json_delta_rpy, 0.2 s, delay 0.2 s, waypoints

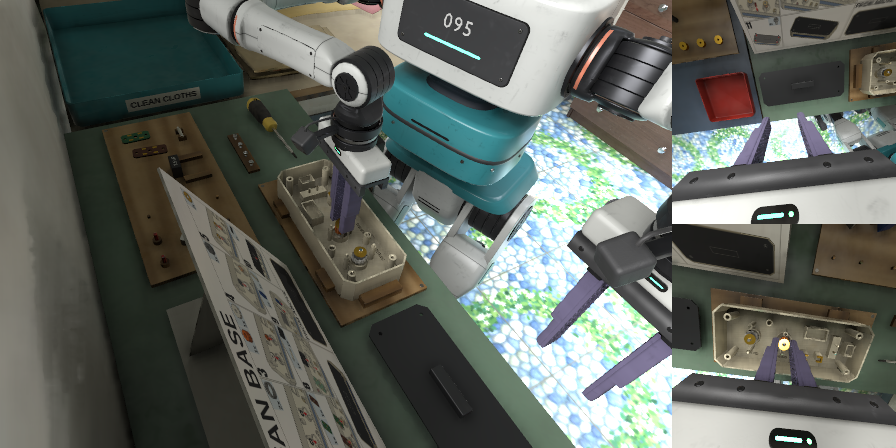R 359 -4 47, 0 0 -100, -33 -94 0, 20. L 438 360 189, 0 0 -100, -33 -94 0, 50. Base. Camera 765 289 583, -54 -40 -74, -67 74 9

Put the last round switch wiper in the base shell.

{"right": {"position": {"x": -0.1, "y": -1.2, "z": -3.0}, "rotation": {"roll": 0.4, "pitch": -0.2, "yaw": -0.1}, "grip": 0.00}, "left": {"position": {"x": 0.2, "y": -0.1, "z": 0.3}}, "base": {"forward": -0.2, "left": 0.0, "turn_left": 0.0}}
